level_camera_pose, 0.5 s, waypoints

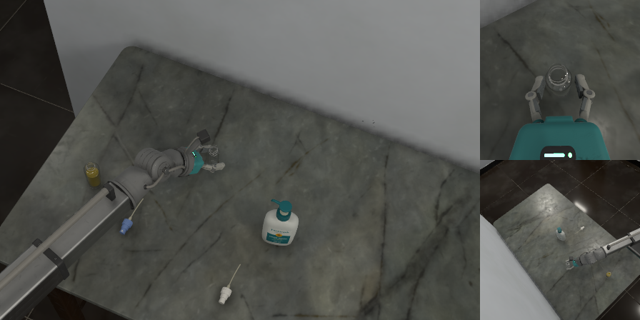R 25 1342 826, 72 53 46, 54 0 -84, 46. Camera 1379, 6 85 52, 100 -7 0
R506835457572553546554500416046

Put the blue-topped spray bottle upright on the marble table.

R506835457572553546554500416024
